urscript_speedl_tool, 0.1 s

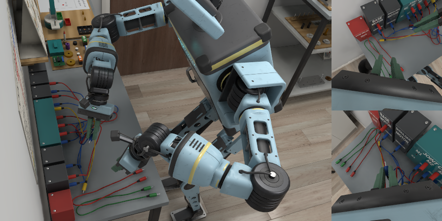R -132 990 791, -10 86 -50, -98 0 21, 11. L -29 935 642, -46 87 18, 38 1 93, 23. Base. Camera 1110, 9 72 69, 99 -13 0

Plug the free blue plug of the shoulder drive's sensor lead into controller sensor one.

speedl(in_tool([0.037, 0.088, 0.023, -0.92, -0.01, 1.55]), a=5) # right
rq_move(255) # right
speedl(in_tool([0.000, 0.000, 0.000, 0.00, 0.00, 0.00]), a=5) # left
rq_move(201) # left
set_base([0.000, 0.000, 0.00])
